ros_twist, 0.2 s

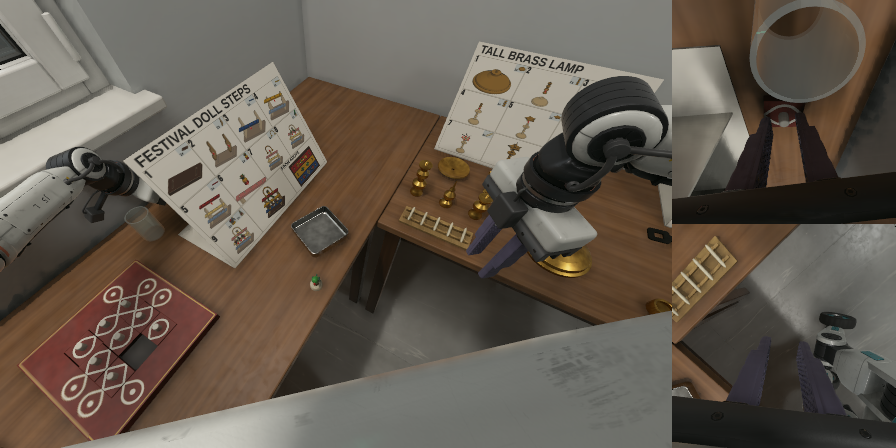R 305 -297 178, 0 1 -100, -100 1 0, 32. L 694 285 29, 42 -30 -85, 58 81 0, 28. Base. Head -11 54. Camera 141 -14 583, 57 -11 -81, -20 -98 0

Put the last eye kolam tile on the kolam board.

right_twist: {linear: {x: 0.000, y: 0.000, z: 0.000}, angular: {x: 0.00, y: 0.00, z: 0.00}}
right_gripper: {position: 0.032}
left_twist: {linear: {x: 0.006, y: -0.001, z: -0.004}, angular: {x: 0.01, y: 0.04, z: 0.00}}
left_gripper: {position: 0.022}
cmd_vel: {linear: {x: 0.000, y: 0.000}, angular: {z: 0.00}}
head: {pan: 0.00, tilt: 0.00}
